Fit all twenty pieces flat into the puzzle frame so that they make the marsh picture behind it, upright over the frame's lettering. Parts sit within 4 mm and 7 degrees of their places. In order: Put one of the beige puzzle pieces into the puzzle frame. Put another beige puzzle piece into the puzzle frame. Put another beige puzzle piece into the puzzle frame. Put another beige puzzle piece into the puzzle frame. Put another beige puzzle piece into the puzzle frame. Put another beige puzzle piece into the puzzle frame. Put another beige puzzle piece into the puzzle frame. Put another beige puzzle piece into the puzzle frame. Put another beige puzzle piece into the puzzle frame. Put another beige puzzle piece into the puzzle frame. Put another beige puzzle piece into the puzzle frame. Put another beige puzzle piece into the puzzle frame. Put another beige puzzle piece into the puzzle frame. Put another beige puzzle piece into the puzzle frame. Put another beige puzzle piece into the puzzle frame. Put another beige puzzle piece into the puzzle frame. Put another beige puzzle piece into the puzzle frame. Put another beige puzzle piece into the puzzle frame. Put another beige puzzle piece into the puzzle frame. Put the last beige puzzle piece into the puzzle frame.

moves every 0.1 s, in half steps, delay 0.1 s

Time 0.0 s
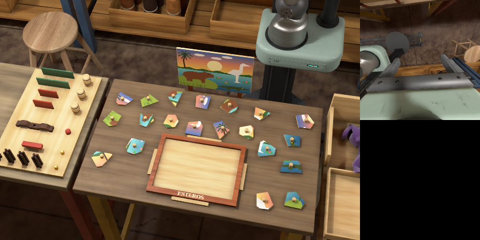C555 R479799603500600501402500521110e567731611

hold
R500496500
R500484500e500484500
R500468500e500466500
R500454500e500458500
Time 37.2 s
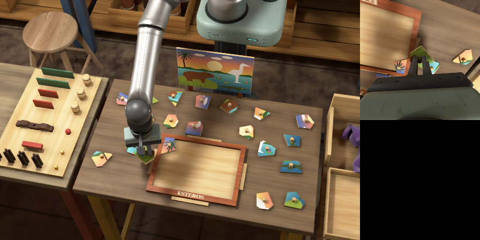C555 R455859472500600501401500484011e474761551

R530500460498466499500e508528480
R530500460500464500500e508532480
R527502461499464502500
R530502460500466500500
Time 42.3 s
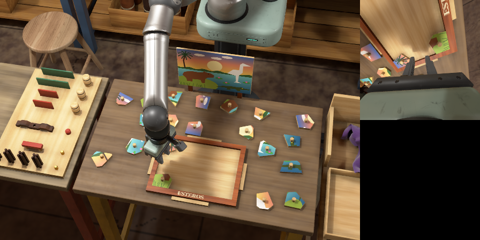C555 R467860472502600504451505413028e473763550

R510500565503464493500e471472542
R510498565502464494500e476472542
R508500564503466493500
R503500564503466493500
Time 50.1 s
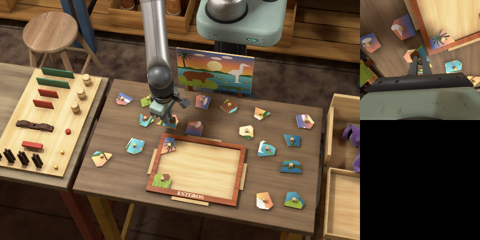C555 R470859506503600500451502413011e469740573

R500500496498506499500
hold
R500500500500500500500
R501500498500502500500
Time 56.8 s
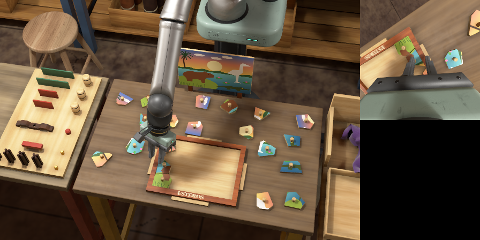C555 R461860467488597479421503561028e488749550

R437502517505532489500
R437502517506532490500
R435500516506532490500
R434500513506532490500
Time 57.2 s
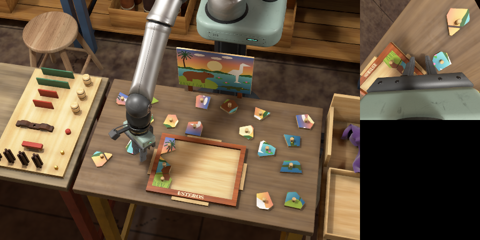C555 R447860470492599486438506578028e481754550

R431500515508532492500
R434502513508532492500
R431506515508532492500
R430508516508532492500
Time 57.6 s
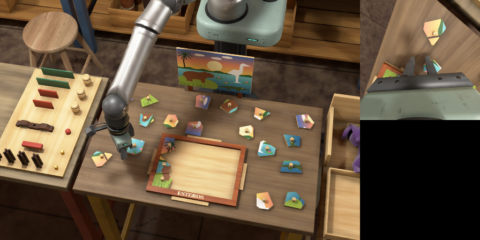C555 R432860473496600493460505591028e475763549

R438508513507530494500
R445510512506526496500
R459514509505518498500
R476518505503512499500
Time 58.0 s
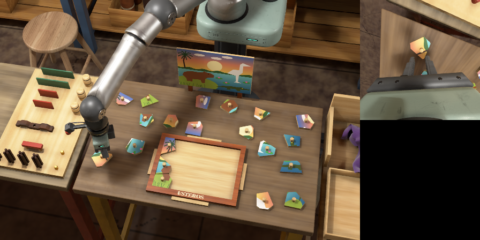C555 R419862476500600498479502598028e469778548

R491516501
R498514499
hold
R500504500
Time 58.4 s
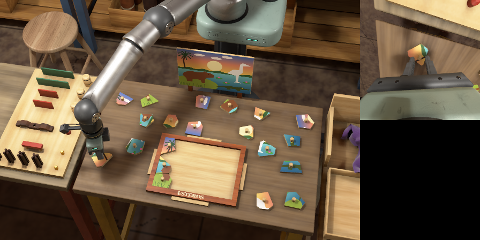C555 R415866476501600500487500599028e467785547

R500502500
hold
hold
hold
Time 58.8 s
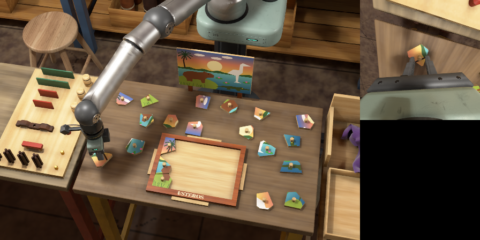C555 R415866476501600500487500599028e467785547

R501502498
R501504498
R501512498
R499516497
R499518497
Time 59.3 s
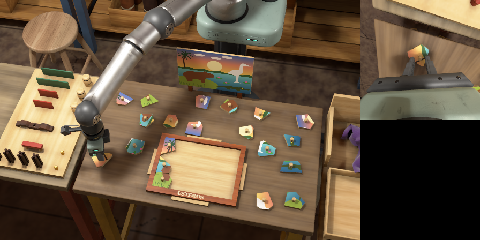C555 R415867476501600500487500599028e467786547

R501514498
hold
R500502500
hold
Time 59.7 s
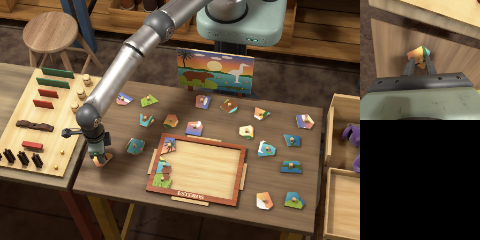C555 R415870476501600500487500599028e467789547

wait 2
R500500500500500500496
hold
R500500500500500500496
R500500500500500500496
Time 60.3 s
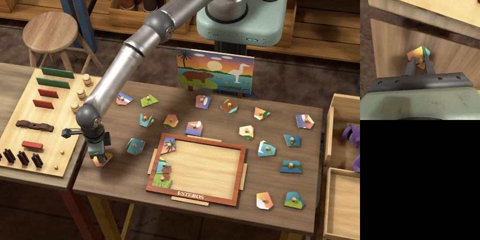C555 R415871476501600500487500599022e467789547

R500500500500500500496
R500500500500500500496
R500500500500500500496
R500500500500500500496
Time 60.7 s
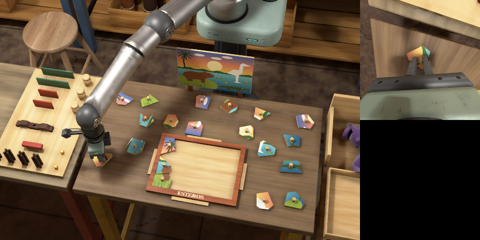C555 R415871476501600500487500599014e467789547

R500500500500500500496
R500500500500500500497
hold
R500500500500500500497
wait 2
R500496500
R500492500
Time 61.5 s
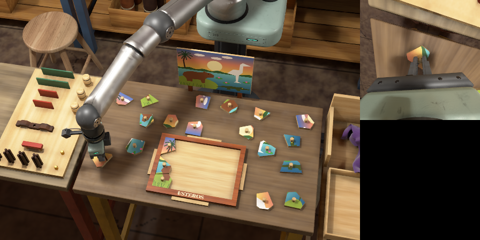C555 R415871476500600500487500599011e467789547

R500480500
R500470500
R501464503500498500500
R506462502501496498500
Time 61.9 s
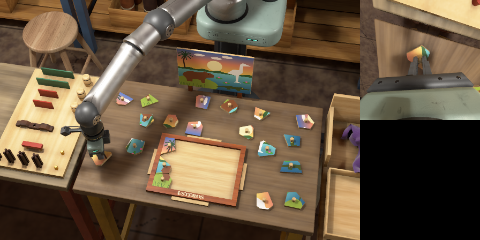C555 R415866476500600500487500599011e467786547

R512466498500488500500
R519478497500478500500
R525488497500472500500
R527496498500468500500
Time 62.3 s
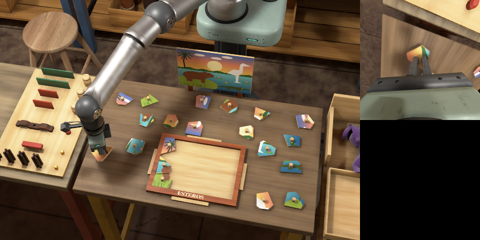C555 R417860476501600500477500597011e468779548

R529500499500464500500
R529502499500464500500
R529502497500464500500
R528500496501464498500
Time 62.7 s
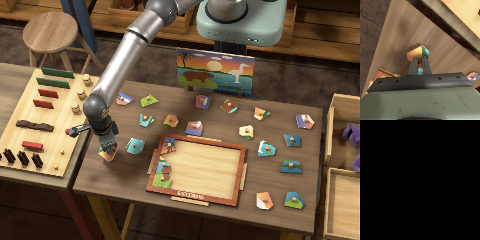C555 R424859476501600500453500588011e470773548

R528500496501464498500
R529500499500466500500e501480507
R530498500500464500500
R529498499500464500500
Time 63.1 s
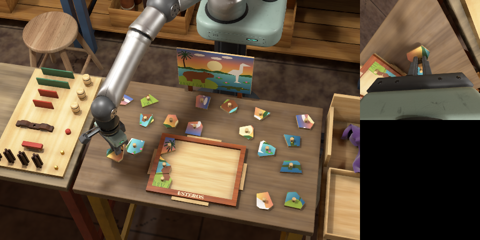C555 R429860475501600500433501574011e472769549

R529500497500466500500
R531502498500466500500
R529500499500464500500
R529498497500464500500
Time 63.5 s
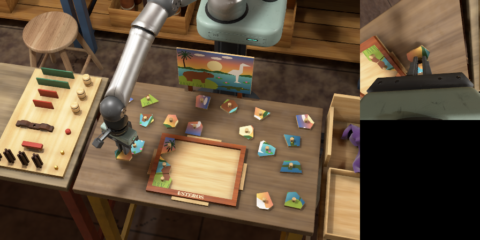C555 R436860476501600501414500551011e473765550

R529498499500464500500
R530500500500464500500
R528498501500464500500
R526498500500468500500
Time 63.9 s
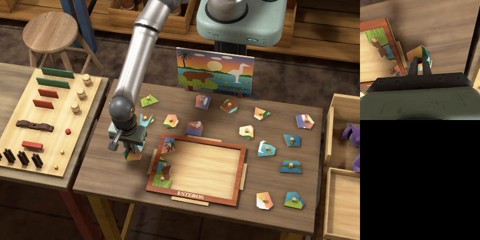C555 R442859476500600501404500528011e474761551

R515500500500480500500
hold
R500500500
hold
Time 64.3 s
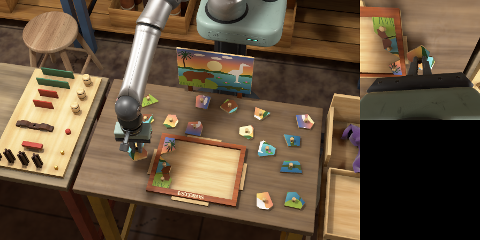C555 R446859476500600501400500509011e475760551

R503500499500498500500
R513500499500486500500
R523500497500472500500
R528500496500464500500
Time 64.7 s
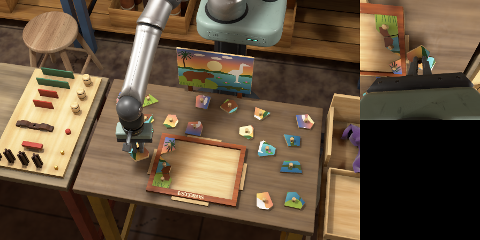C555 R448859476500600501400500502011e475759551

R528500496500464500500
R529500499500464500500
R529500499500464500500
R528500496501464498500
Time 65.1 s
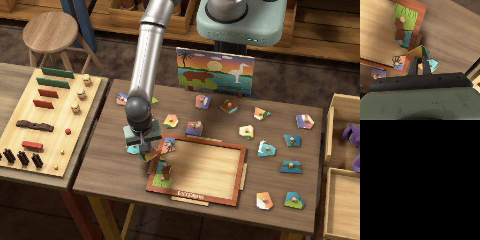C555 R454859476500600501403500474011e476758552

R528500496501464498500
R529502497500464500500
R529500497500464500500
R530500495500464500500
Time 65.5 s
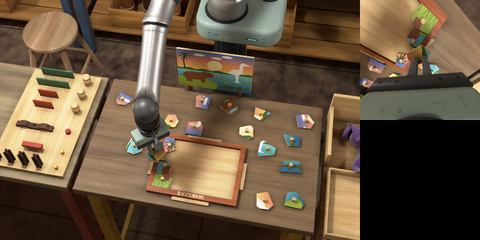C555 R460859475500600501414501449011e476757552

R529500497498466499500
R529500499498466499500e496498505
R525502502500464500500e496500505
R528504501500464500500e500498500
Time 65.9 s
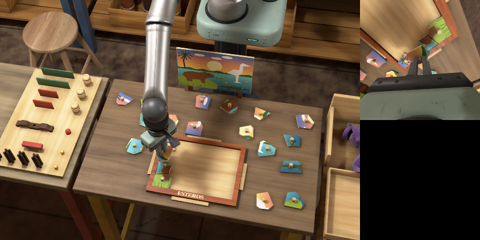C555 R466859475500600500431500428011e477756552

R531502498500466500500e503498499
R527506498500472500500
R520514500500478500500
R511520500500488500500
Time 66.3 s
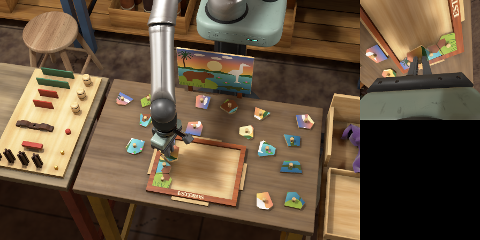C555 R471860475500600500448500414011e477756552

R506526500500494500500
R503524499
R500516500
R498506499
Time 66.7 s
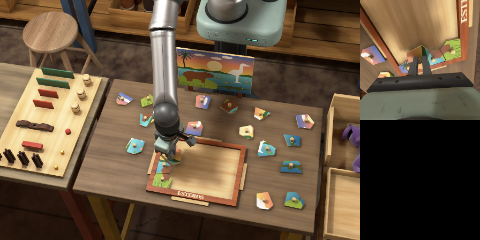C555 R473866475500600500454500411011e477758551

hold
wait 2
R498500499
R497504501
R497508501500502500500
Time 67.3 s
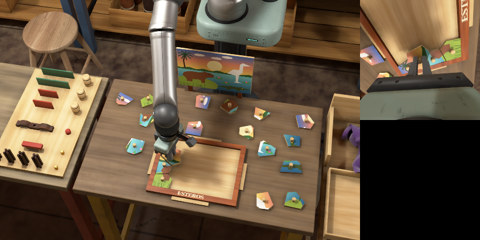C555 R473866475500600500454500411011e477759550

R497512501
R497510501
R497508501
R497504501
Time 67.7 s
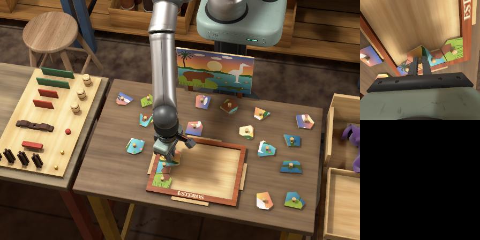C555 R472868475500600500453500411011e476760550

R497502501
hold
R497500501
hold
hold
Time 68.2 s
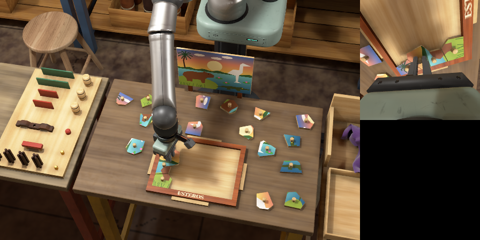C555 R472869475500600500453500411011e476760550

R499500502
hold
R499500502
hold
hold
R499500502500500500517
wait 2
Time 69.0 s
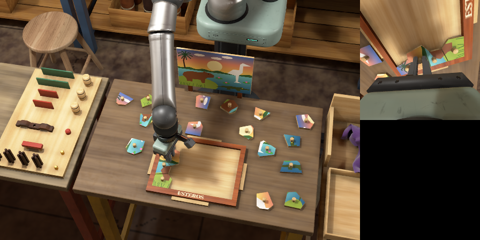C555 R472869475500600500454500411013e476760550

R501500498
hold
hold
hold
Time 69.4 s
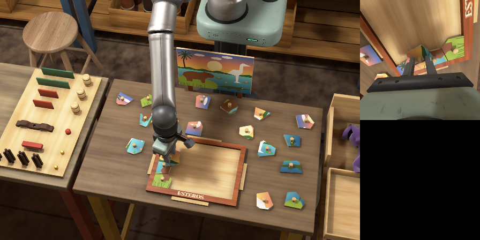C555 R471869475500600500453500411028e476760550

hold
R500498500
R500494500
R499484502
R497474503
R491466511500504500500
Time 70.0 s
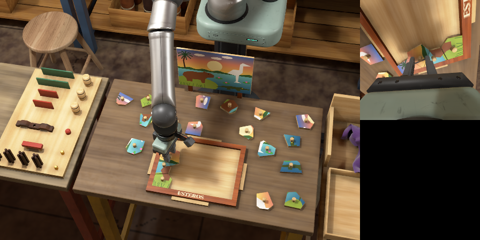C555 R471866476500600500454500411028e476759551

R484466524500510500500
R473478545500520500500
R461490562500526500500
R450498572500530500500
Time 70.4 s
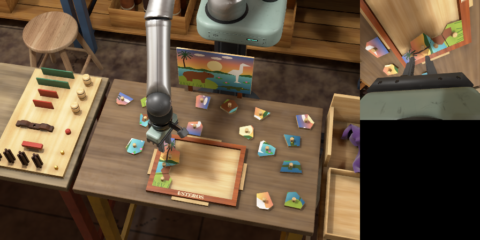C555 R468861481500600500446500416028e475752556

R446500577500534500500
R445500579502534501500
R446500582502534501500
R447502580501534498500
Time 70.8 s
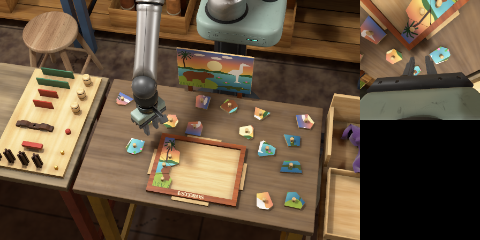C555 R455861500499600500425500434028e471745566

R448504578500532500500
R446506577500532500500e481484544
R445504579500534500500e480486544
R443502578500534500500e483486541
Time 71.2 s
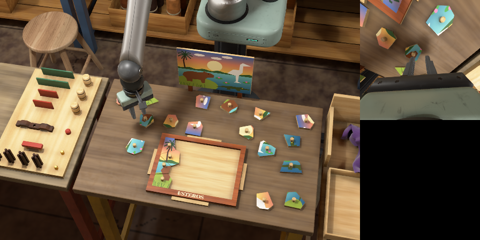C555 R445861515500600500412500452028e468740575

R447498575502534501500e487486540
R452500573503532499500e489490537
R456504564500528500500
R468512545500520500500
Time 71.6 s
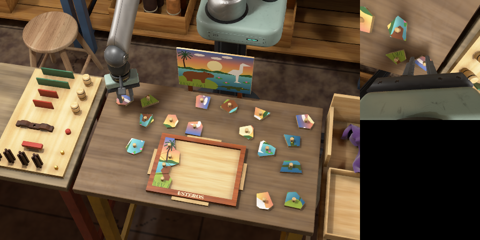C555 R433862531500600501403500476028e464737584

R480518528500512500500
R488518512500506500500
R496514505
R500508500
